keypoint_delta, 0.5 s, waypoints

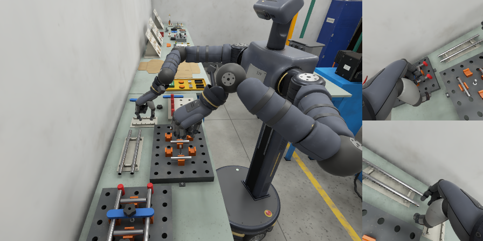R -162 533 787, 1 99 -12, -100 1 -6, 21, tips 15 21 125, 15 71 125, 6 43 74, -10 40 66, -21 39 60. L 18 387 483, 0 100 10, 99 -1 15, 17, tips 15 -25 125, 15 -69 125, 7 -43 75, -10 -40 66, -22 -39 60. Base. Camera 1504, 1 57 82, 100 -1 0

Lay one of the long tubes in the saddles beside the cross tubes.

R463560505487499493509498494t500505499i501493499m500500499r500500500l500501500 L386546530495499506503498511t500500500i500500500m500500500r500500501l500500500 B500500500
